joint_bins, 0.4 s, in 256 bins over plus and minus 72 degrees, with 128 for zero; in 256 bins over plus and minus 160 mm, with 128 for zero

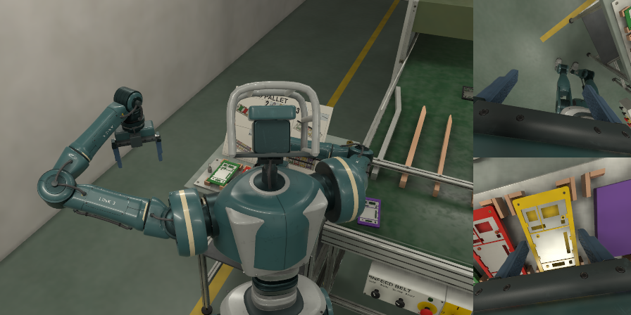R joints 63 40 -72 106 -110 96 104, 436 -162 36, 0 -1 -100, -67 -74 1, 84. L joints 132 67 -98 113 -61 111 -129, 343 304 331, -1 0 -100, 0 -100 0, 110. Torso joints 456. Base. Camera -735 284 1121, 77 -20 -60, -26 -96 -1

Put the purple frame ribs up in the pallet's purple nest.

131 128 130 129 131 131 129 201 128 128 128 128 128 128 128 255 128 128 128 128
